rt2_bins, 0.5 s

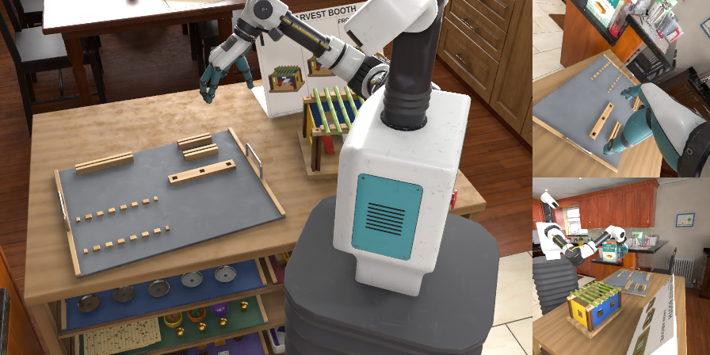R 460 -414 283, 0 0 -100, 66 75 0, 96, tips 15 -12 123, 24 106 124, 7 107 125, -10 40 66, -21 39 60. Base. Camera -83 766 1076, 27 -72 -64, -94 -34 -2

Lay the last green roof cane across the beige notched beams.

1 128 128 128 128 128 128 0 128 128 128 128 128 128 128 128 128 128 128 128 128 128 128 128 128 128
